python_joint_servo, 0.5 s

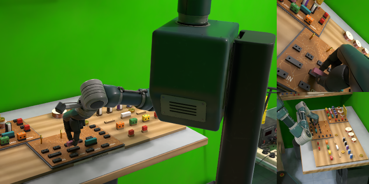R joints 19 35 -47 123 2 -103 79, 443 -138 59, 0 0 -100, 85 -53 0, 1, tips 15 35 124, 16 56 125, 6 45 63, -10 42 56, -22 42 51. Torso joints 786. Base. Camera -150 931 705, 31 -88 -36, -94 -35 4
arm.servo_j([0.337, 0.615, -0.813, 2.146, 0.027, -1.793, 1.386])
arm.gripper.move(0.001)
arm.move_thumb(0.015, 0.035, 0.124)
arm.move_index(0.016, 0.056, 0.125)
arm.move_middle(0.006, 0.045, 0.063)
arm.move_ring(-0.010, 0.042, 0.056)
arm.move_little(-0.022, 0.042, 0.051)
torso.move(0.786)
base.move(0.000, 0.000, 0.000)

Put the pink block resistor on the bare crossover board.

arm.servo_j([0.315, 0.611, -0.812, 2.137, -0.005, -1.780, 1.421])
arm.gripper.move(0.000)
arm.move_thumb(0.017, 0.053, 0.118)
arm.move_index(0.019, 0.040, 0.118)
arm.move_middle(0.006, 0.044, 0.064)
arm.move_ring(-0.011, 0.042, 0.056)
arm.move_little(-0.021, 0.041, 0.052)
